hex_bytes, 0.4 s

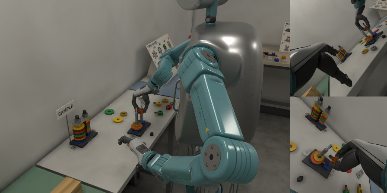R -22 609 1111, 0 100 0, -91 0 41, 21, tips 15 27 125, 21 63 125, 4 64 125. L -57 628 782, -41 77 49, 49 64 -59, 96, tips 15 12 123, 21 -106 124, 4 -106 125. Base. Camera 710, 0 44 90, 100 0 0

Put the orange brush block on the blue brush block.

8087FB872800800800EE8800800800800800800800800800800800800800800800000800800800800800800800800800800800800
